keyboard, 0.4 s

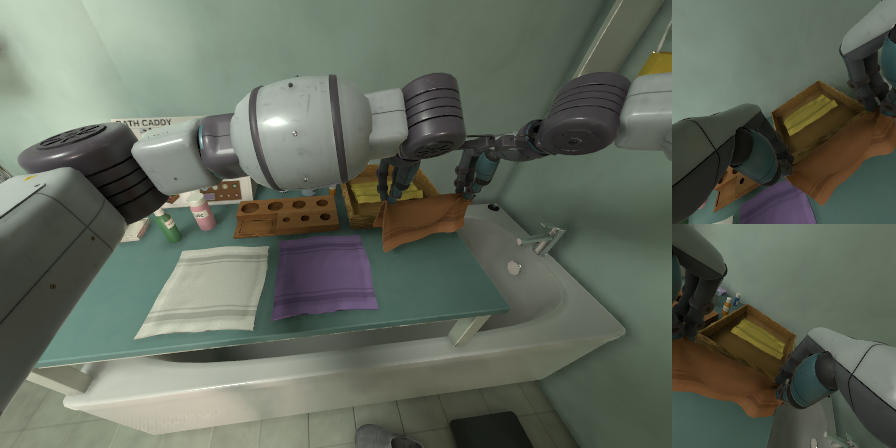R 315 321 491, -1 100 9, -11 -9 99, 0, tips 20 47 154, 31 66 155, 5 64 155. L 130 318 468, -1 100 9, 11 9 -99, 0, tips 21 -47 153, 31 -60 154, 5 -59 153. Base. Head -6 41. Camera 527, 0 66 75, 100 0 0

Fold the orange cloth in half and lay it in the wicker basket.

R> a6 r2 w18 i1 L> a3 r20 w19 i1 q1
